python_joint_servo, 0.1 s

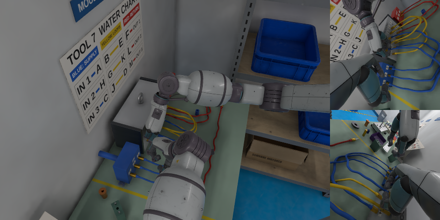R joints 47 28 -41 84 72 -78 -76, 700 -96 101, 27 -1 -96, -22 97 -8, 1, tips 24 42 133, 28 71 134, 9 55 86. L joints 57 36 -75 119 17 -85 39, 584 46 150, 20 35 -91, -87 50 0, 12, tips 24 -35 134, 26 -81 135, 8 -54 93. Torso joints 571. Base. Camera 299 428 961, 37 -58 -73, -85 -53 0
right.servo_j([0.815, 0.488, -0.712, 1.472, 1.254, -1.355, -1.331])
right.gripper.move(0.001)
right.move_thumb(0.024, 0.042, 0.133)
right.move_index(0.028, 0.071, 0.134)
right.move_middle(0.009, 0.055, 0.086)
left.servo_j([0.992, 0.630, -1.307, 2.084, 0.289, -1.485, 0.674])
left.gripper.move(0.012)
left.move_thumb(0.024, -0.035, 0.134)
left.move_index(0.026, -0.081, 0.135)
left.move_middle(0.008, -0.054, 0.093)
torso.move(0.571)
base.move(0.000, 0.000, 0.000)

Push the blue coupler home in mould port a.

right.servo_j([0.815, 0.489, -0.709, 1.468, 1.262, -1.356, -1.340])
right.gripper.move(0.015)
right.move_thumb(0.023, 0.033, 0.133)
right.move_index(0.025, 0.083, 0.135)
right.move_middle(0.009, 0.054, 0.092)
left.servo_j([0.994, 0.629, -1.306, 2.084, 0.289, -1.485, 0.673])
left.move_index(0.025, -0.081, 0.135)
left.move_middle(0.008, -0.054, 0.092)
